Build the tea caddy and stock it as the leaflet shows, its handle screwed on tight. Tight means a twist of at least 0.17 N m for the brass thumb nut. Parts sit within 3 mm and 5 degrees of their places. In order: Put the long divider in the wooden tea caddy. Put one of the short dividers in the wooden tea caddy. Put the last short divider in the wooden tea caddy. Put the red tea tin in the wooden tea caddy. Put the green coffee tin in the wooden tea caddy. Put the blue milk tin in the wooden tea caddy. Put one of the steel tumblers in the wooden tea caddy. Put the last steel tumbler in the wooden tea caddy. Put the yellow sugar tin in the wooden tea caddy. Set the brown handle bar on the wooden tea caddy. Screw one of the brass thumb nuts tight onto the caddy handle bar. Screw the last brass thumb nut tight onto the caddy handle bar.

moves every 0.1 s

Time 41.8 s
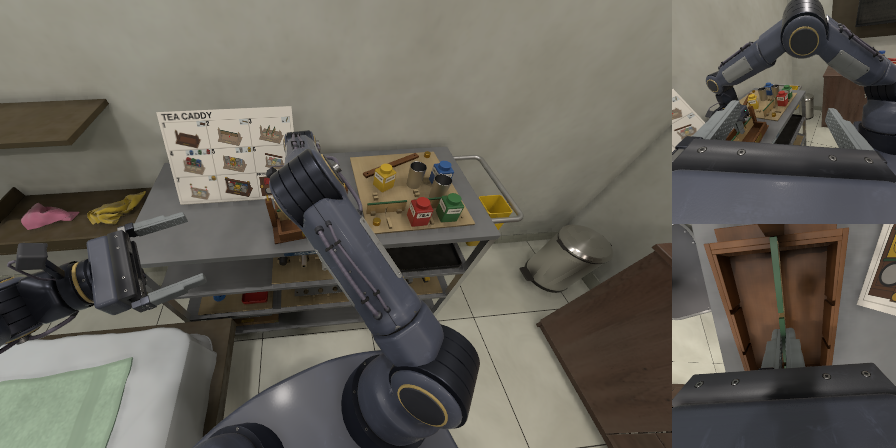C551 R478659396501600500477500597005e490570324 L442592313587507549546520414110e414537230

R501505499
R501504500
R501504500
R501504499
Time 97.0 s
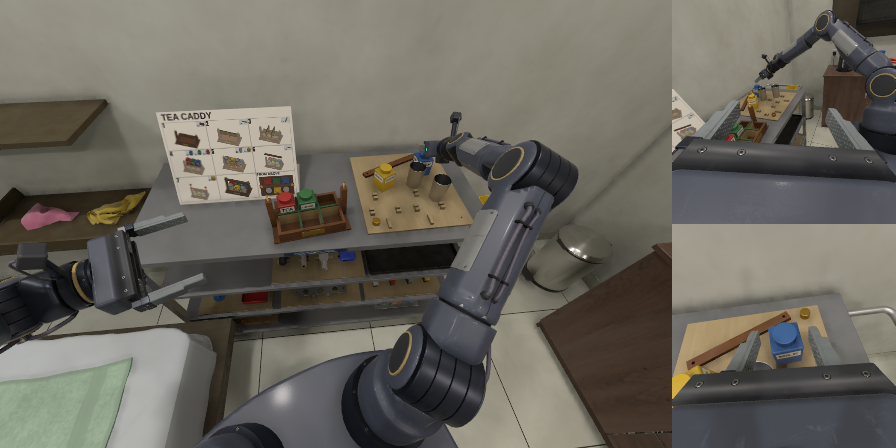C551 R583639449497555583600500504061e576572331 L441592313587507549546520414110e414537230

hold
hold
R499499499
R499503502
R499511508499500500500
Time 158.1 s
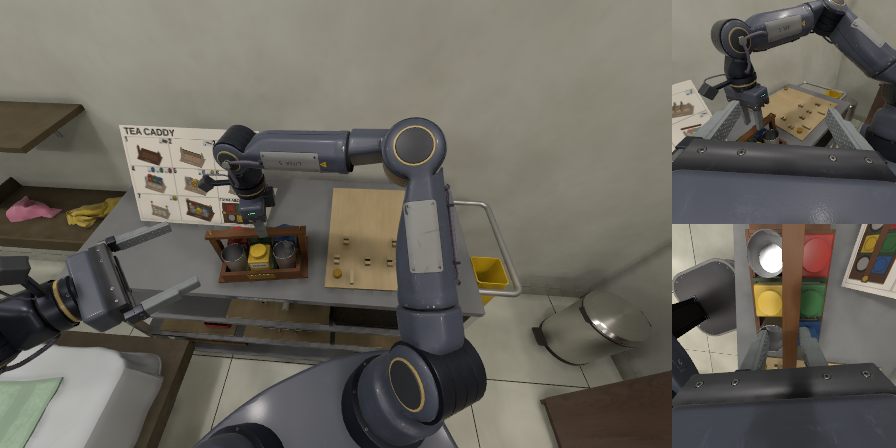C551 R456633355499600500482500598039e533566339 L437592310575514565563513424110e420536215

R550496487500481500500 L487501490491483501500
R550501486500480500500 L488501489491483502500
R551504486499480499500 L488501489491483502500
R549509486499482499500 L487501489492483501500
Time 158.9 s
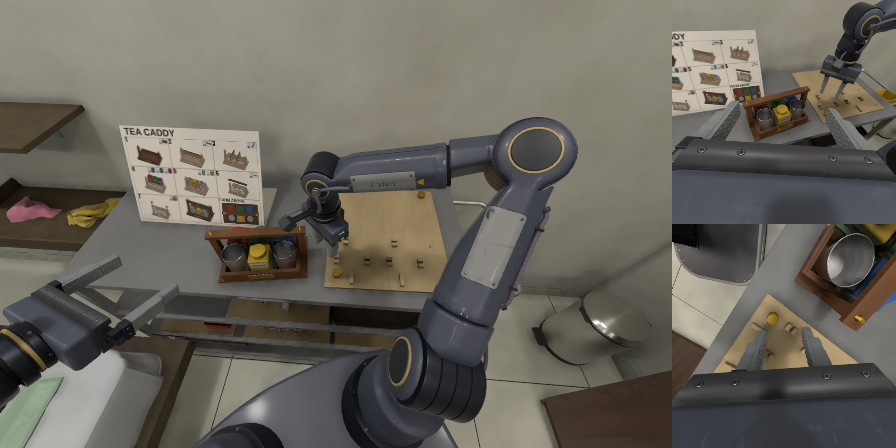C551 R495643345499600500435499576045e568560327 L425594301534536587593501463110e441544187

R518542494499493500500 L486502487492483501500
R509537496500496500500 L486502487491483501500
R504529498 L486502487491483501500
R502516499 L487501487492485501500
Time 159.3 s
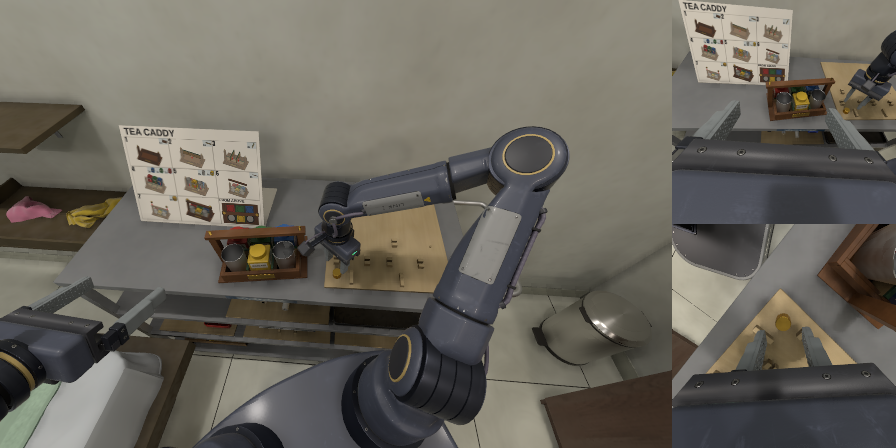C551 R500658343499600500429500571045e570566331 L419595296511547587599500488110e458548184

R501505499 L489502489493488501500
L494501493496492501500
hold
hold
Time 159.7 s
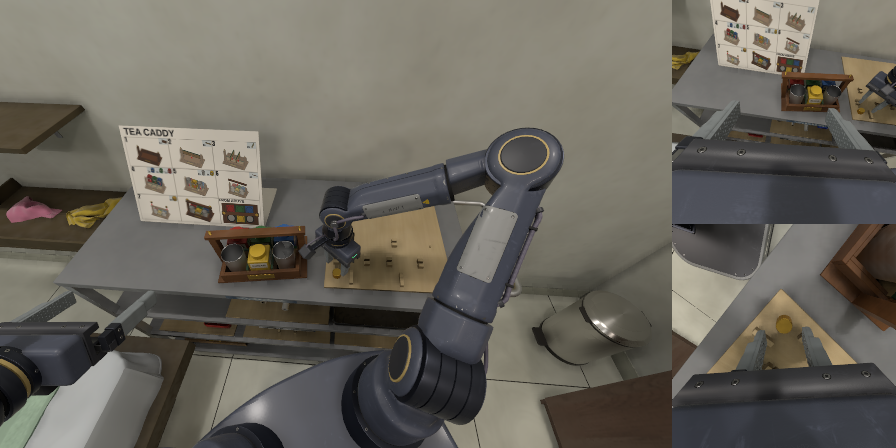C551 R500660343499600500430500571045e569566331 L416595293500553585600500500110e467549186

hold
hold
L500499499
R499500500 L500499498
hold
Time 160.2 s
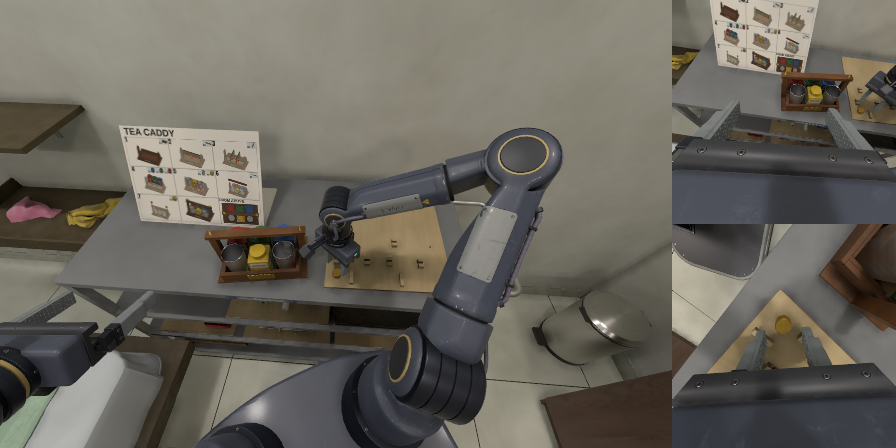C551 R500660343499600500430499571045e569566332 L416595293500553585600500500110e467549185

hold
R500499499
hold
R500500499
R500507499500500499500
R500514499
R501518499
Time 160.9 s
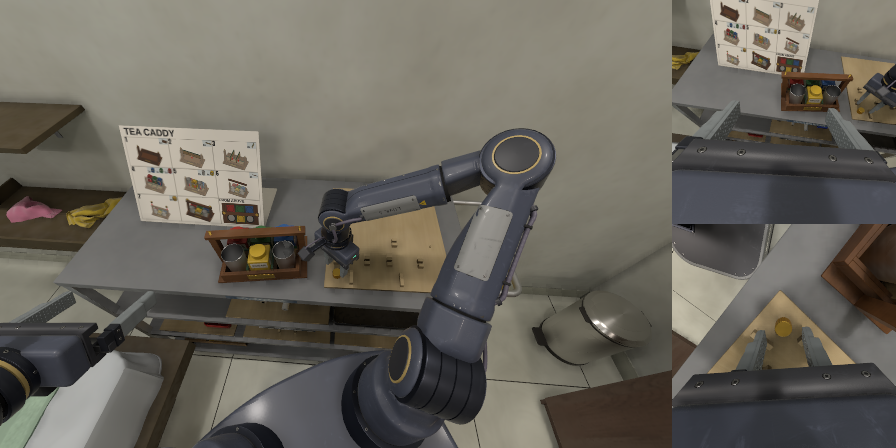C551 R500663343500600500430500571045e568568333 L416595293500553585600500500110e467549185

R501519499
R500516499 L500499499
R500511499
R500505499
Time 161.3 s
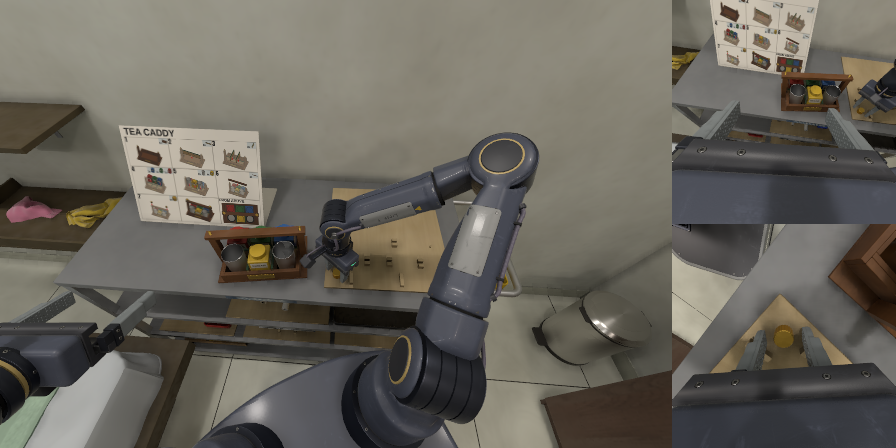C551 R500670343500600500430500571045e567572337 L416595293500553585600500500110e467549185

R500501499
hold
R500500499500500500460
R500499499500500500460
R500499499500500500460
hold
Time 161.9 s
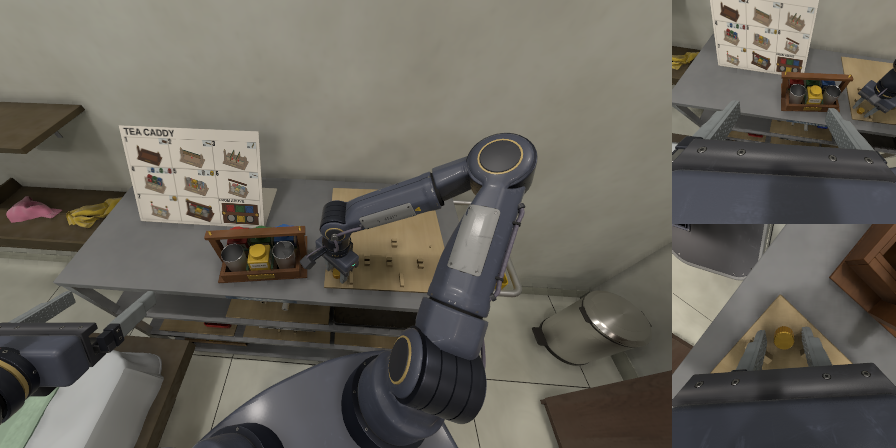C551 R500670343500600500430500571038e567572337 L416595293500553585600500500110e467549185

R500500499500500500462
hold
hold
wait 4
R500488500
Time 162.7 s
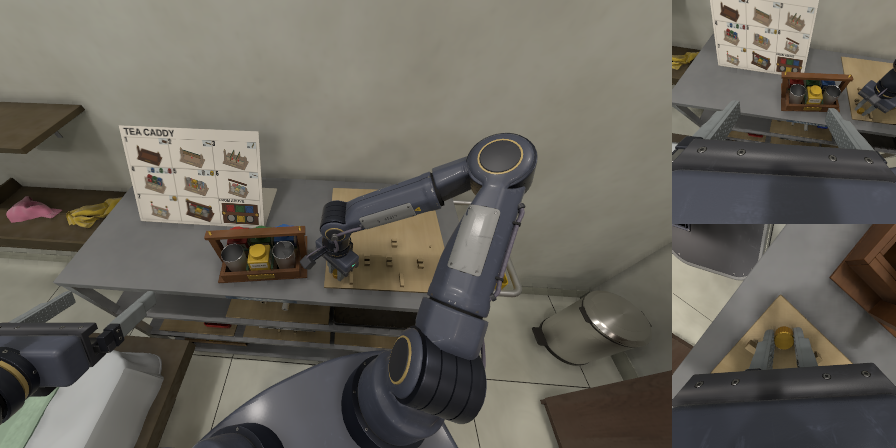C551 R500670343500600500430500571024e567572337 L416595293500553585600500500110e467549185

R500474500e506488489
R498461500500499500500e506483484
R495455500500497500500e504481483
R488452501500492500500
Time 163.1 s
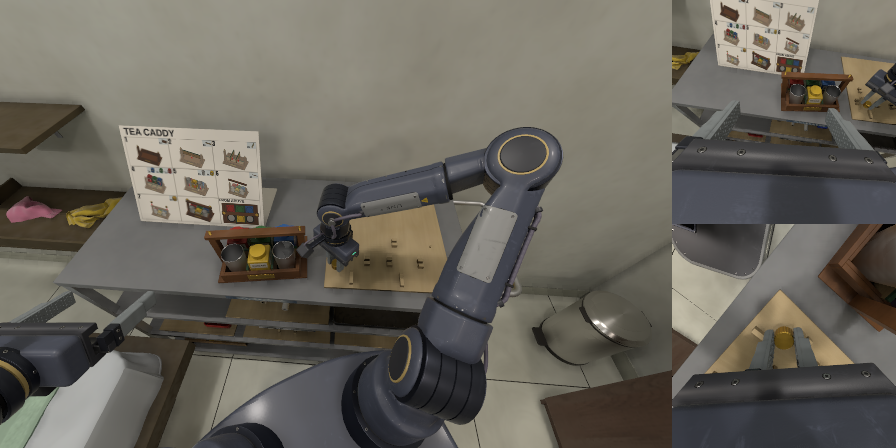C551 R499656343500600500428500570024e569565331 L416595293500553585600500500110e467549185

R480455502500488500500
R468460504500482500500
R460469506500477499500
R454479506500473500500
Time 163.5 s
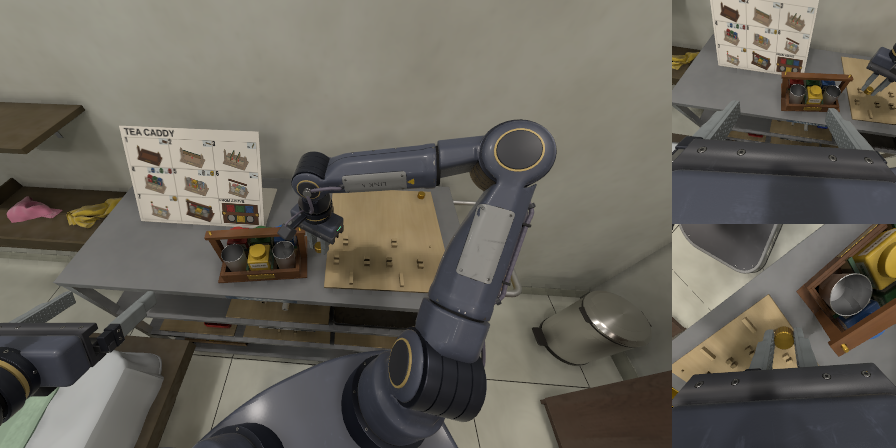C551 R487639345500600500413500549024e562564333 L416595293500553585600500500110e467549185

R451487507500471500500
R450492507500470500500
R449494507500470500500
R449495507501470501500
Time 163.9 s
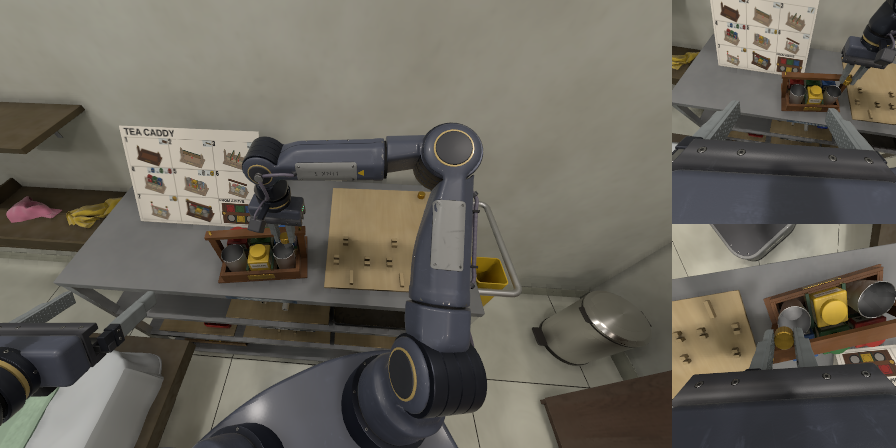C551 R465635348501600499400501507024e543571343 L416595293500553585600500500110e467549185

R449496507501469501500
R449496507500469501500
R449495507500470501500
R448495507501469501500
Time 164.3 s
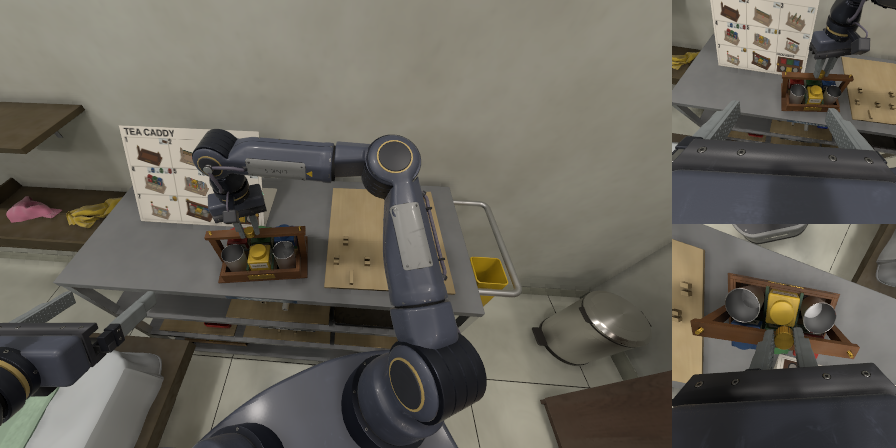C551 R444633352501600499407500463024e521579345 L416595293500553585600500500110e467549185

R449496507501470501500
R453498507501472500500
R458501506501475500500
R469504504501481501500
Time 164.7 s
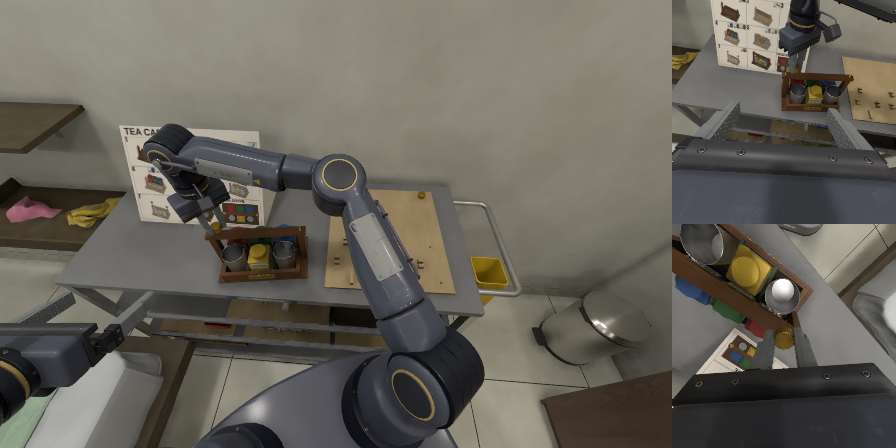C551 R423633355501600499430500428024e498585340 L416595293500553585600500500110e468549185

R481506503501488501500
R492504503500494501500
hold
R501499500
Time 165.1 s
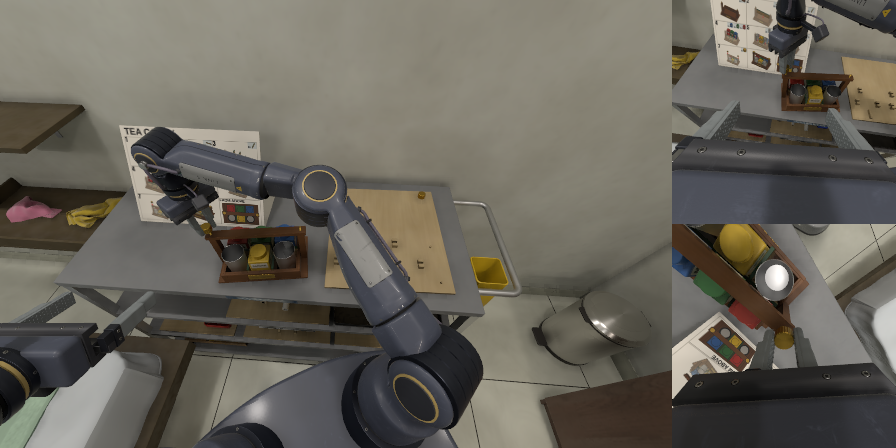C551 R418635356501600499439500421024e493588337 L416595293500553585600500500110e468549185

hold
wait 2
R502499499
hold
R502498500
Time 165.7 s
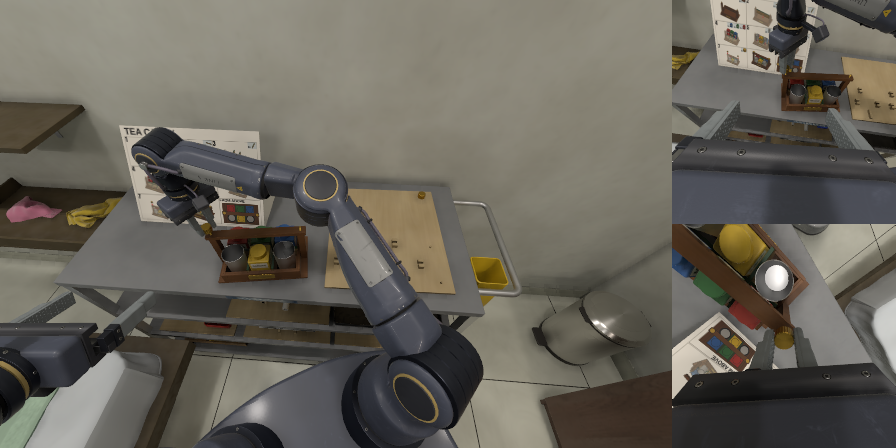C551 R418635356501600499439500421024e493588337 L416595293500553585600500500110e468549185

hold
hold
R501499499
R502500499
R503501499501500501500
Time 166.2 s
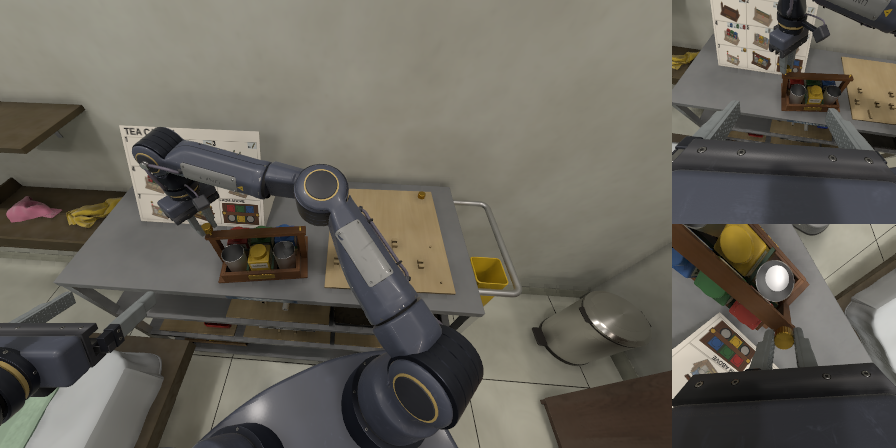C551 R418635356500600500439500421024e493588338 L416595293500553585600500500110e468549185

R503502499
R502503499
R501504499
R500504499
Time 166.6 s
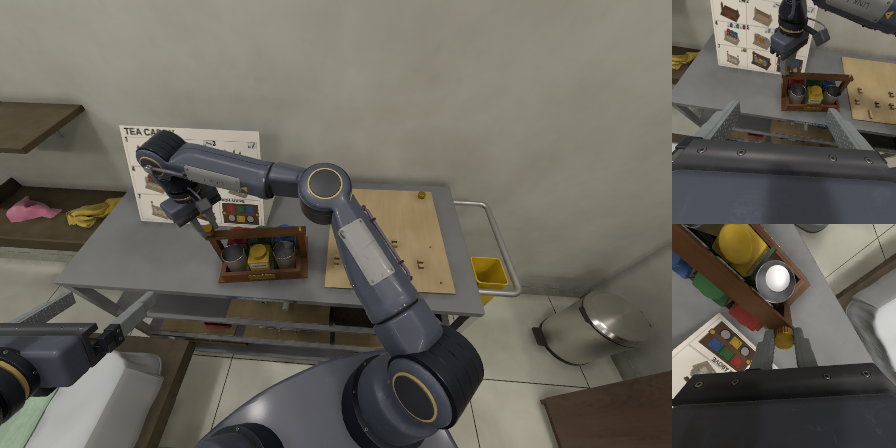C551 R419637356500600500439500421024e495588339 L416595293500553585600500500110e468549185

R501503499
R501502499
R501501499
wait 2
R501500499500500500506
hold
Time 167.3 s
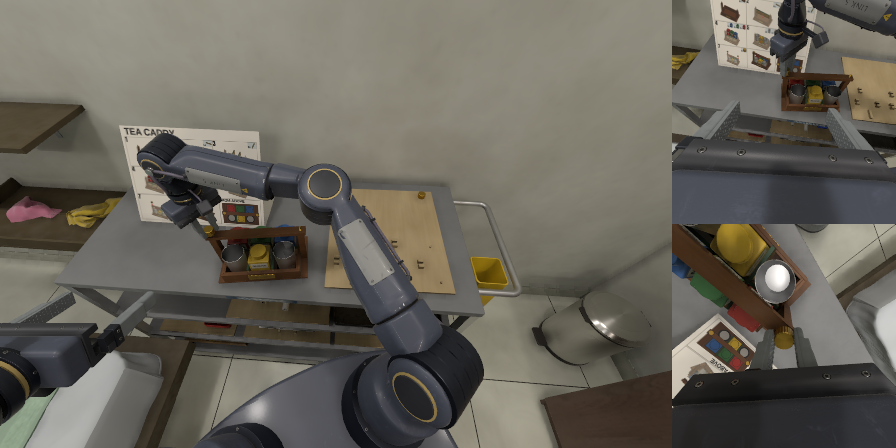C551 R419638356500600500439500421024e495588339 L416595293500553585600500500110e468549185

R501501499500512500500
R501501499500534500500
R501501499500550500500
R502501500500556500500
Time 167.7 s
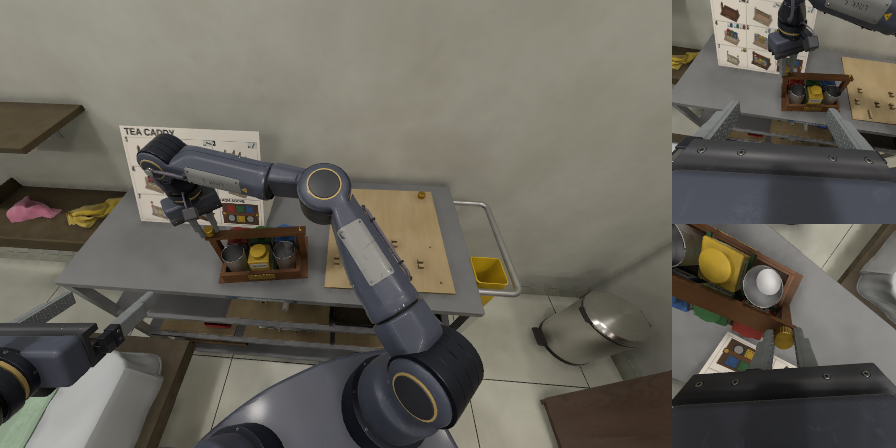C551 R418638356500600500412500453024e495588339 L416595293500553585600500500110e467549185

R502501500500556500500
R502500500500557500500
R502500500500557500500
R502500500500557500500
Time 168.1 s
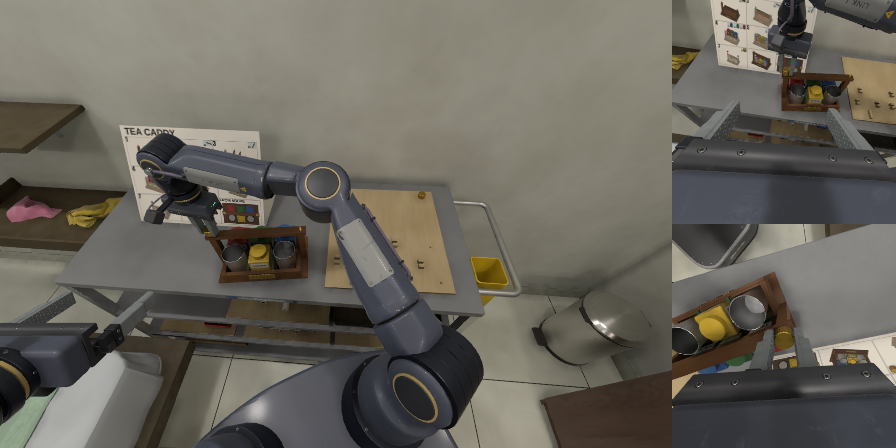C551 R418638356500600500403500523024e495586338 L416595293500553585600500500110e468549185

R503500500500557500500
R503500500500556500500
R503500499500556500500
R503500499500556499500
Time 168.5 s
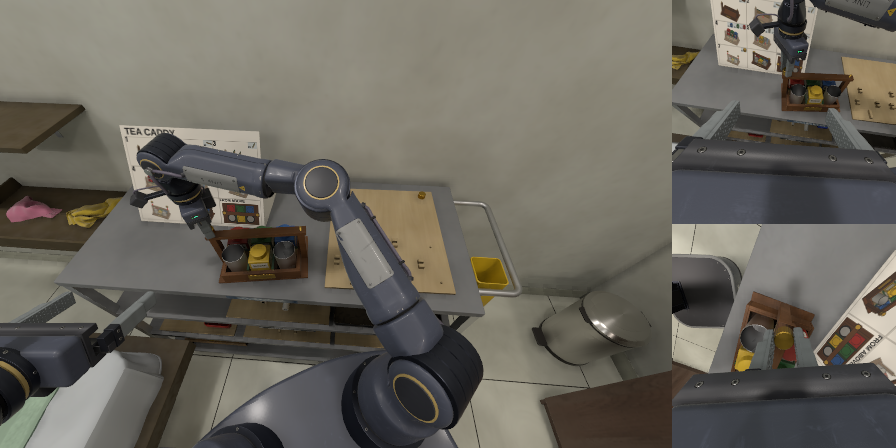C551 R418638356499600500451499587024e495584337 L416595293500553585600500500110e468549185

R504500499500557499500
R504500499500558499500
R504500499500557500500
R503500499500557500500
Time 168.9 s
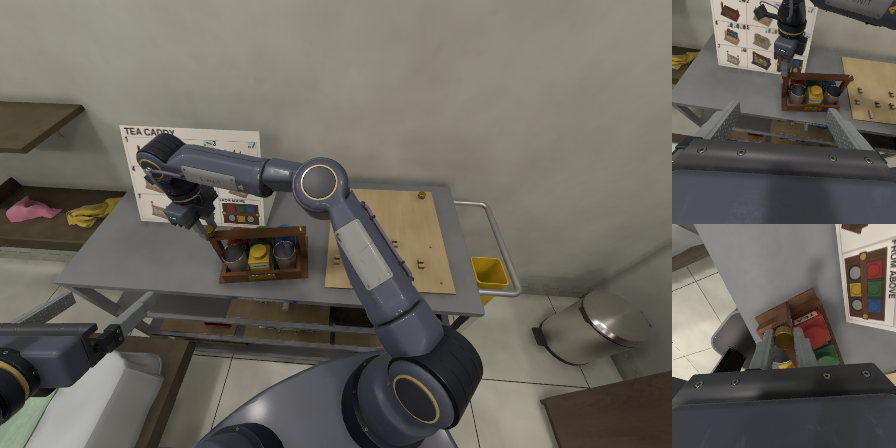C551 R418638356499600501541500591024e495582336 L416595292500553585600500500110e468549185

R503500498500557499500
R503500498499556499500
R503500498499556500500
R503500498500558500500
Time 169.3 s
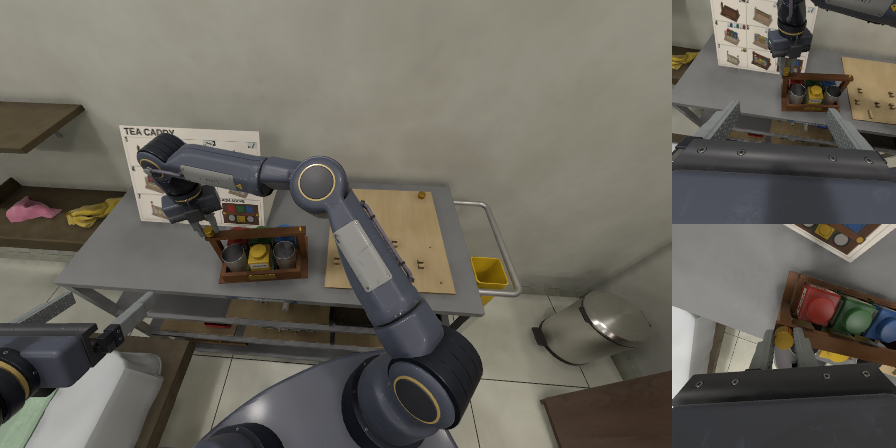C551 R418638356499600500595500531024e494580334 L416595292500553585600500500110e468549185

R503500498500557499500
R502500498500556499500
R502500498500556500500
R502500498500557500500
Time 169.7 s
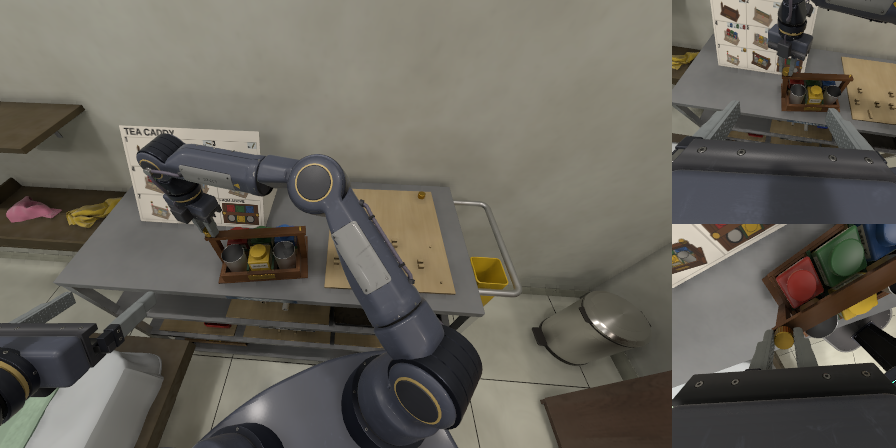C551 R418638356500600501587501451024e494578333 L416595292500553585600500500110e468549185

R502500498499557500500
R502500498499557500500
R501500498500544500514
R501500499500523499511
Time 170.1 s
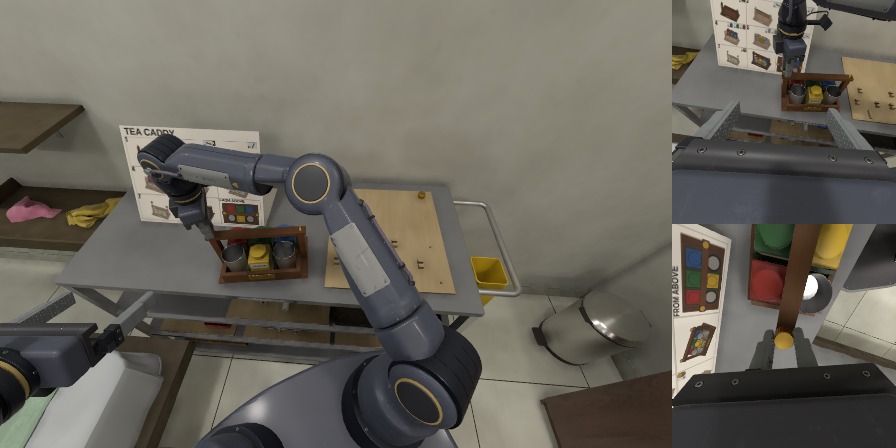C551 R419638356500600501534501406024e493576331 L416595293500553585600500500110e468549185

hold
hold
hold
hold
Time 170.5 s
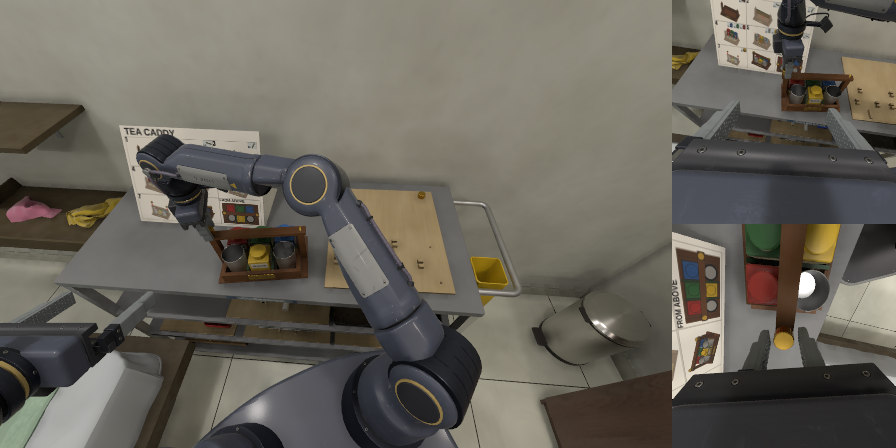C551 R419638356500600500524500403035e493576331 L416595293500553585600500500110e468549185

R501499499500488501500
R501499499500467501500
R502499500500451500500
R501499500500445500500
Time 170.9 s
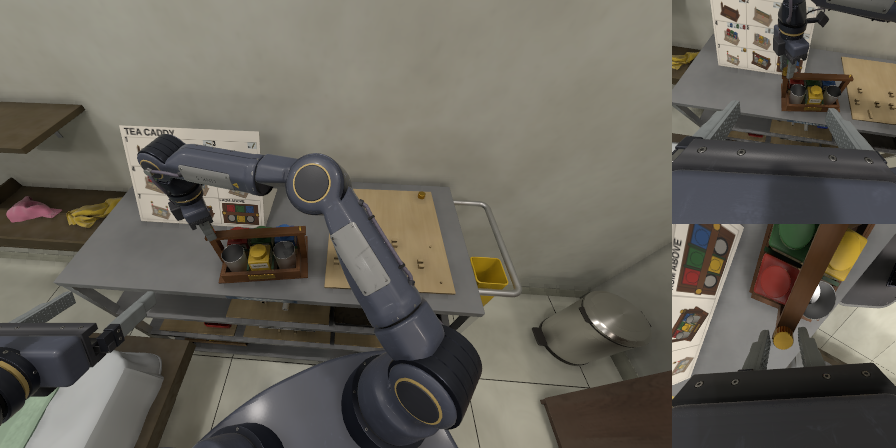C551 R419638356500600500561500421035e493577332 L416595293500553585600500500110e467549185

R501499499500445500500
R501499499500445500500
R501500499500445500500
R501499500500446500500
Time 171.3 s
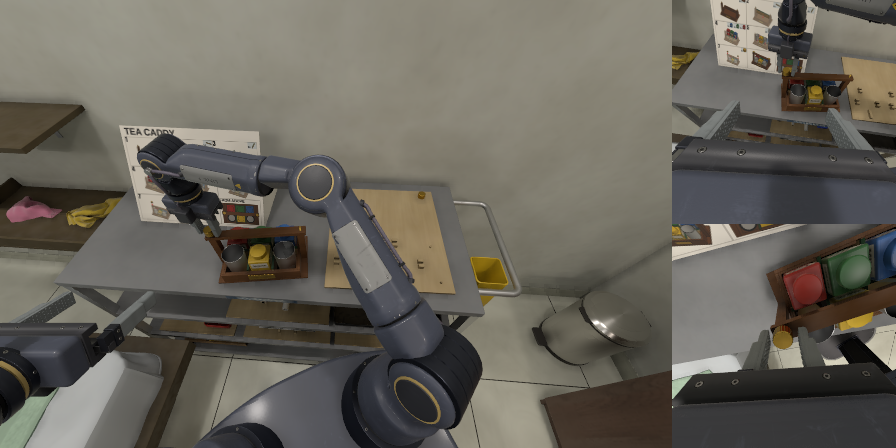C551 R419638356500600500599500490035e494579334 L416595293500553585600500500110e467549185

R501499499500445500500
R501499499500445500500
R501500499500445500500
R501500500500446500500
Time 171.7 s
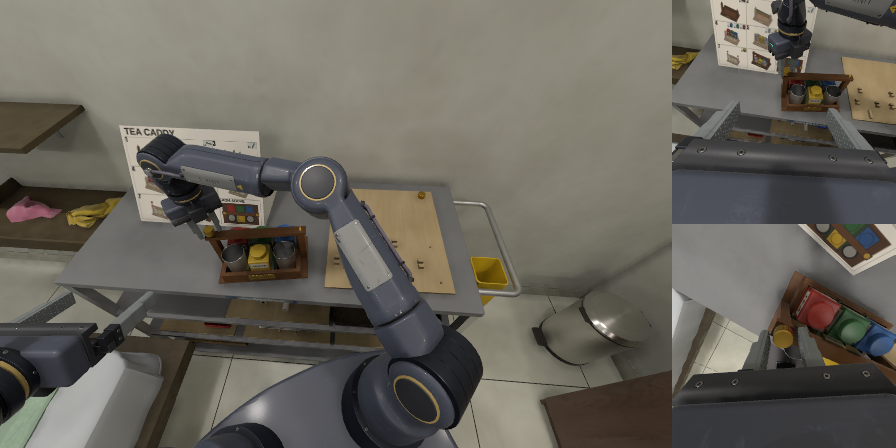C551 R419638356500600500576500565035e494582335 L416595293500553585600500500110e468549185

R501499499500446501500
R501499499500445501500
R501499499500446500500
R501499500500446500500
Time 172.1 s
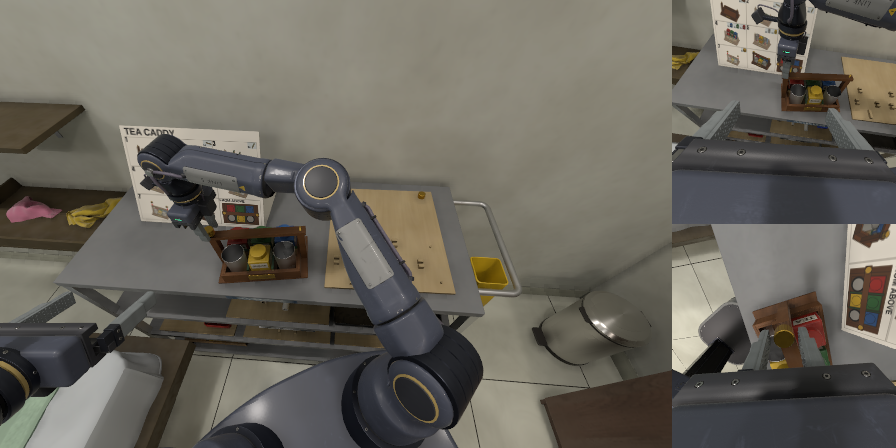C551 R419638356500600500505500600035e495584337 L416595293500553585600500500110e467549185

R501499500500446500500
R501500499500445500500
R501500499500446500500
R501499499500445500500
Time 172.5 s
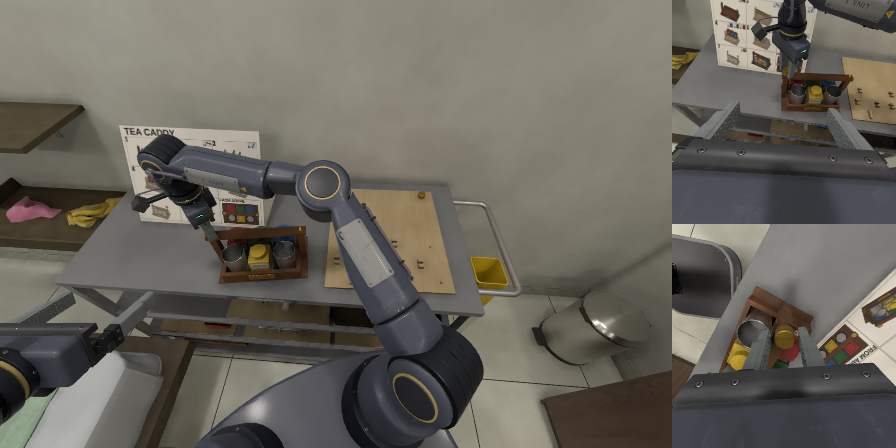C551 R419638356500600500432500573035e495586338 L416595293500553585600500500110e468549185

R501499500500445500500
R501499499500445500500
R501499499500446500500
R501499499500445500500
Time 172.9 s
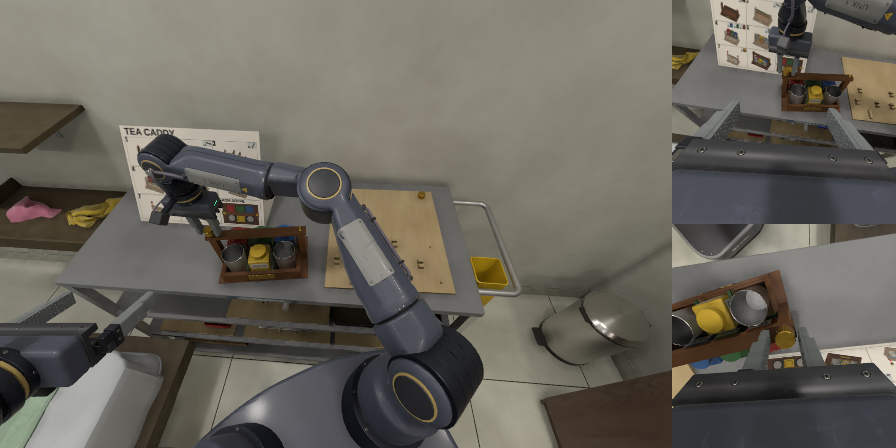C551 R419638356500600500400500502035e495587338 L416595293500553585600500500110e468549185

R501500500500444500500
R501500500500445500500
R501499499500458500500
R501499499500479500500
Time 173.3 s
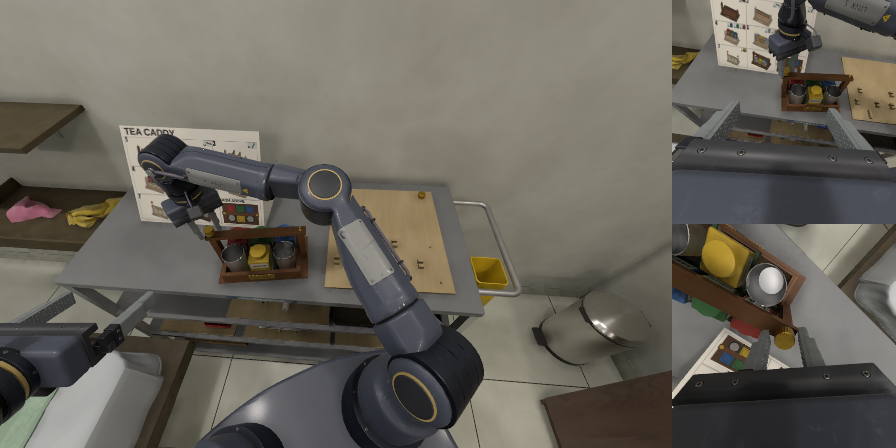C551 R419638356500600500426500433035e495589339 L416595293500553585600500500110e468549185

hold
hold
R501498500
R501498500500500500486
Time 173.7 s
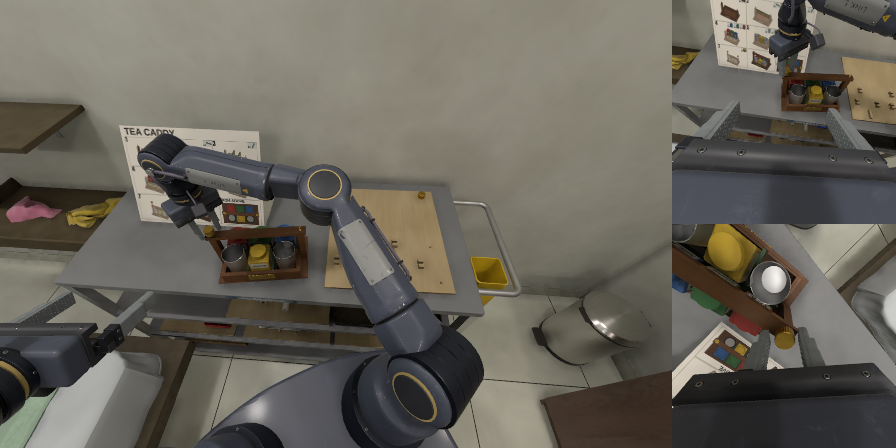C551 R419638356500600500429500430035e495589339 L416595293500553585600500500110e468549185

hold
hold
R501499499
hold
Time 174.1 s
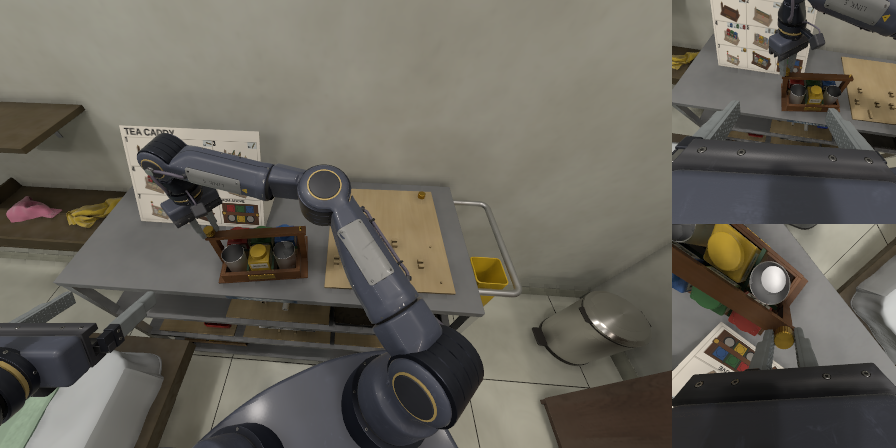C551 R419638356500600500429500430025e495589339 L416595293500553585600500500110e468549185

hold
R502499500500504500500
R502499500500523500495
R502499500501543500500
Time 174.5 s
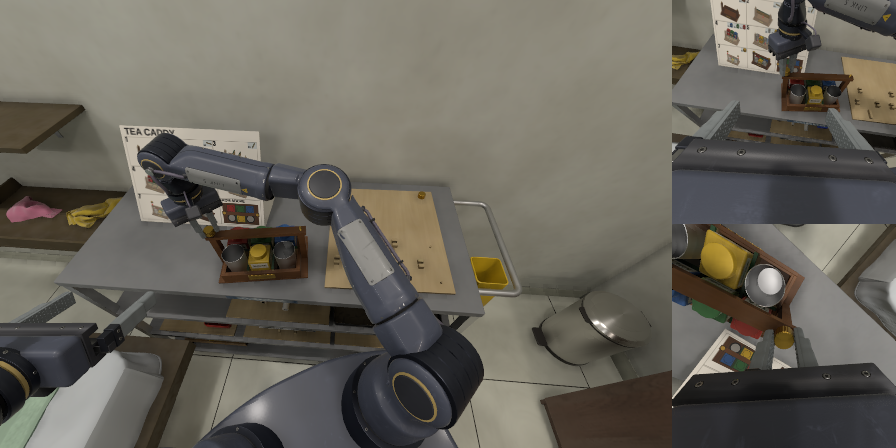C551 R419638356500600500415500447025e495589339 L416595293500553585600500500110e468549185

R502499500501553500500
R502499500500554500500
R502499500500556500500
R502499500500556500500
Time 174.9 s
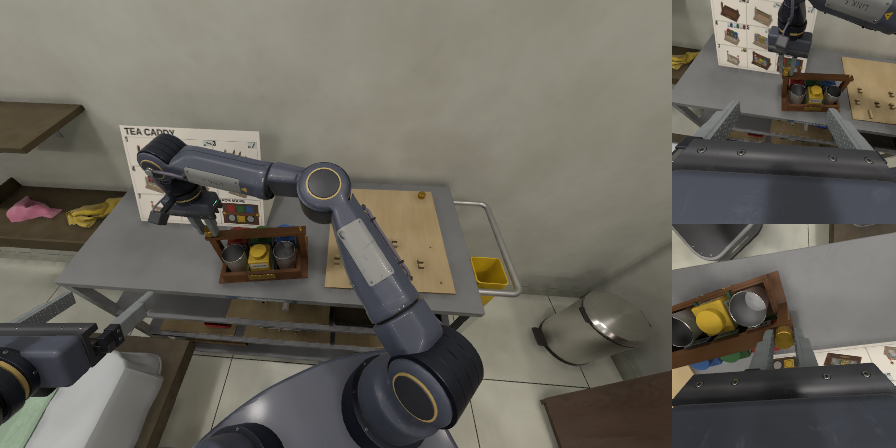C551 R418638356500600500403500524025e495587338 L416595293500553585600500500110e468549185

R502499500500556500500
R502499500500555500500
R503499500500555500500
R503499500500555499500
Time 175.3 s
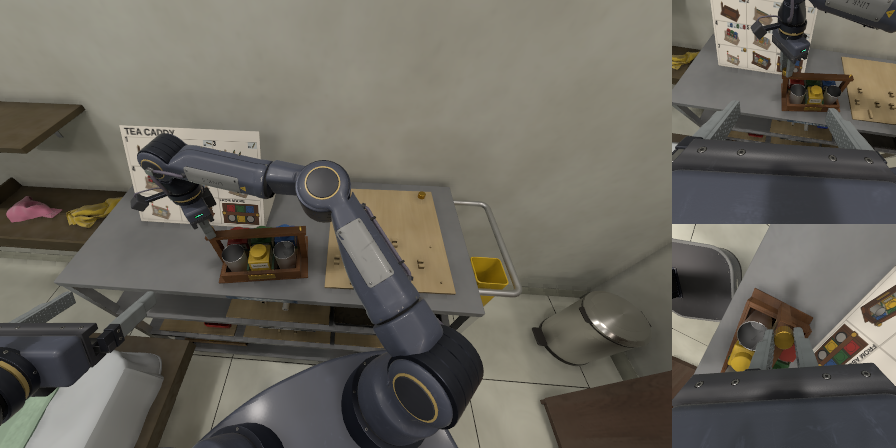C551 R418638356499600500450500587025e495585338 L416595293500553585600500500110e468549185

R503499499500556499500
R503499499500555500500
R503499499500555500500
R503499499500556499500
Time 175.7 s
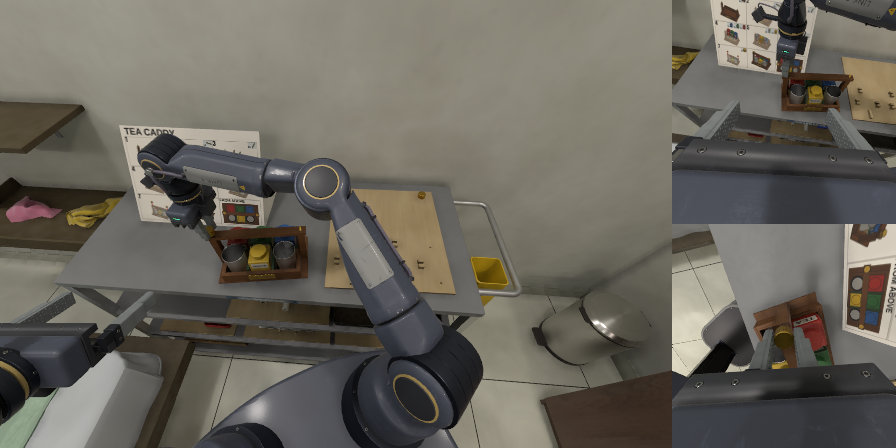C551 R418638356499600500527500596025e495583337 L416595292500553585600500500110e468549185

R503499499500555499500
R503499499500556499500
R503499499500555500500
R503499498500556500500
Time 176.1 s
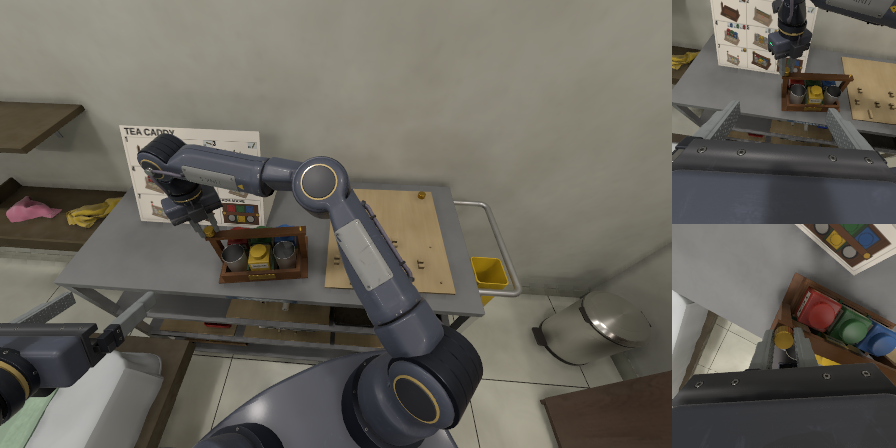C551 R418638356499600501589500546025e495581335 L416595292500553585600500500110e468549185

R503499498500556499500
R502498498499556499500
R502498499499555500500
R502498499500555500500
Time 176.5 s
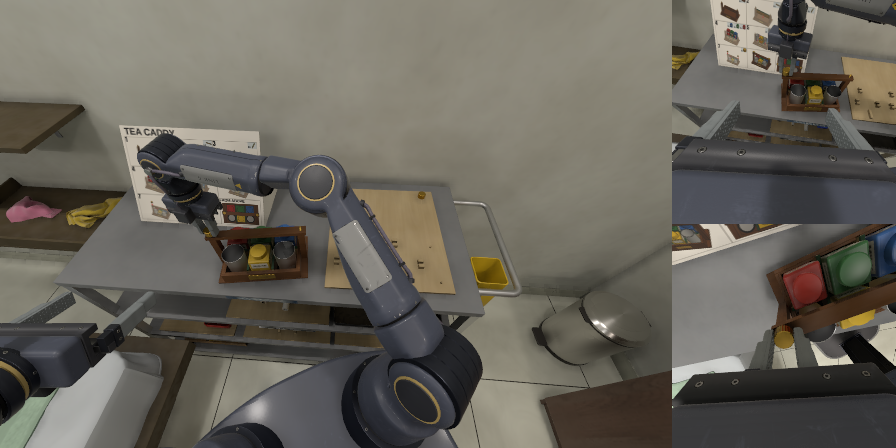C551 R419638356500600500594500467025e494579334 L416595292500553585600500500110e468549185

R502498499500554500500
R502498499500555500500
R502498499500556500500
R502498499500551500515
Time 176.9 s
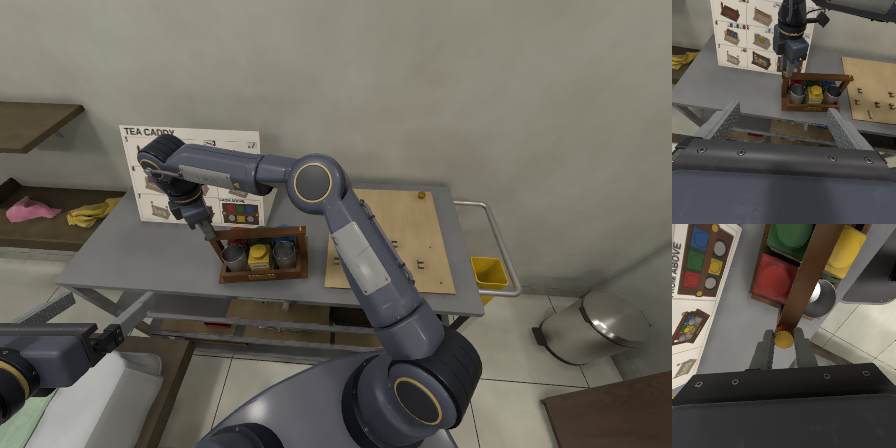C551 R419638356500600500542500409025e494577332 L416595293500553585600500500110e468549185

R502498499500532499511
hold
R502498499500502500500
R501499499500496500500
